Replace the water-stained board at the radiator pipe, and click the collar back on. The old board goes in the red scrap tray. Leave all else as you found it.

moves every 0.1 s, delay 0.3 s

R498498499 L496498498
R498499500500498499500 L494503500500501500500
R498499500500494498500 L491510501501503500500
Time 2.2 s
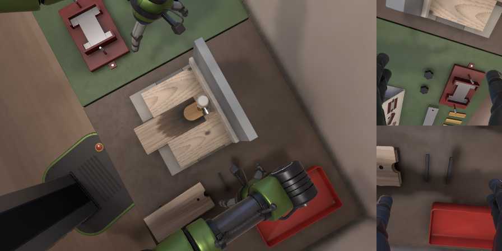C587 R541685217500600500576500564126t500425646i512574647m488574647e482600191 L485653319500600500424500436126t500575645i512426647m488426647e431557291

R497499500500488497500 L484523504502506500500
R497498499500483495500 L478536507503510500500e485539494
R497498499500479494500 L473545508505514500500e479556490
R497499499500477494500 L472547507508516500500e472568482
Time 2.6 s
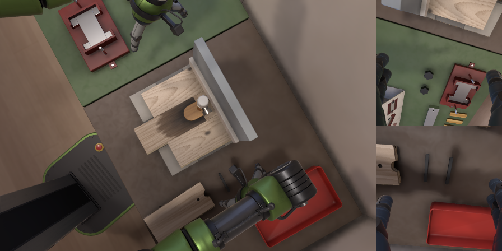C587 R541686217501600500574499567126t500425646i512574647m488574647e481601191 L484655320500600500422500437126t500575645i512426647m488426647e430560291

R497498500499477494500 L476541504511518499500e470566476
R497499500499477494500 L480534500513519499500e471558472
R494498500500477494500 L486525498514519499500e475548472
R489498500500477494500 L491519496515519498500e477541472
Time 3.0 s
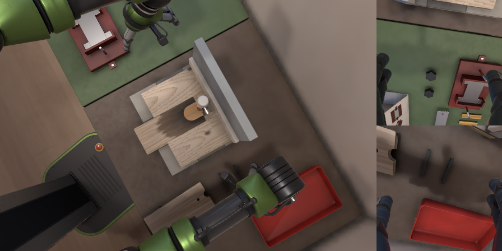C587 R541685217507600501555495583126t500425646i512574647m488574647e474607189 L476670323500600507413503450126t500575645i512426647m488426647e424576288

R481498501500478494500 L496515494515518498500
R473497503500478494500 L498512493515518497500
R465496505500477494500 L501510491514519497500
R459495505500477493500 L503510489513519497500
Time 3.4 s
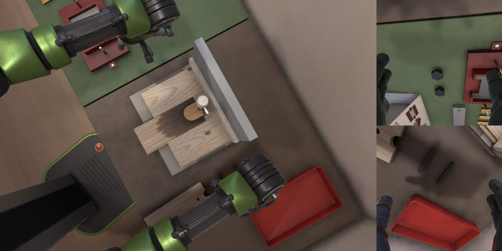C587 R539685217513599504530492595126t500425646i512574647m488574647e466613187 L472680323504597522404511472126t500575645i512426647m488426647e414596278

R456495506500477493500 L505510488511520496500
R454495506500477494500 L507512486510521496500
R454496506500477494500 L507513485509521496500
R454496506500477494500 L507513483509521496500
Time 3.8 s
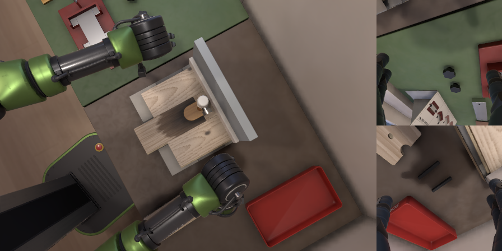C587 R527684219519598508503491600126t500425646i512574647m488574647e451620181 L473684320514593535401516496126t500575645i512426647m488426647e406606269

R455496506500478494500 L505512482508522496500
R456495506500478494500 L502510481508522496500
R459496505500477494500 L498507480508522496500
R464496504500477494500 L495503479509521497500
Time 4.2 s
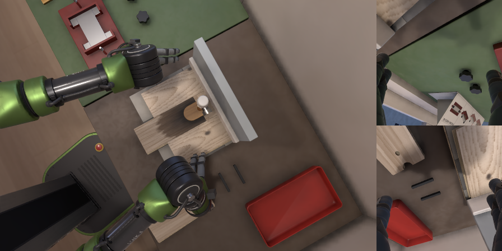C587 R512682221523596514475492596126t500425646i512574647m488574647e435625171 L476688315527588540405519523126t500575645i512426647m488426647e400612262

R473497503500479495500 L491498479509521497500
R481498502500483496500 L488493479510520497500
R489499502500489497500 L486490482510518497500
L487489485509514498500
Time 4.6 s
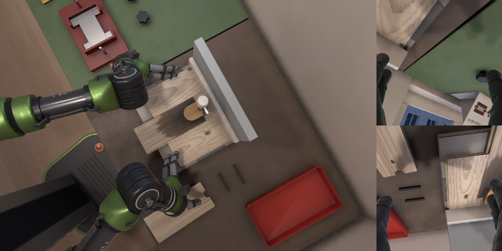C587 R499681223525595520450495586126t500425646i512574647m488574647e424626160 L476690308541583539415519548126t500575645i512426647m488426647e390618256

L490491491506509499500
R499499500500499500500 L494495495
hold
hold
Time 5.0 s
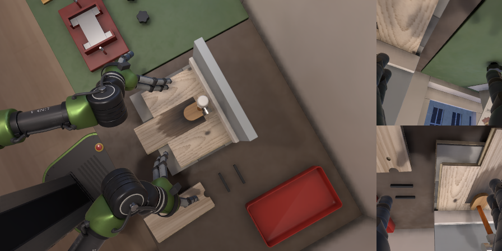C587 R495681224525594523439497579126t500425646i512574647m488574647e420626155 L472687303550577538427515566126t500575645i512426647m488426647e376623251

hold
hold
hold
R498499499 L498498499
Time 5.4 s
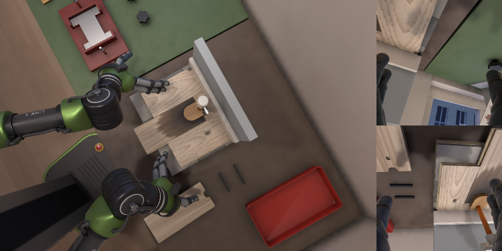C587 R495681224525594523439497579126t500425646i512574647m488574647e420626155 L472686302551577538428514568126t500575645i512426647m488426647e373624250

R498499499
hold
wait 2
B498496494
B494485479
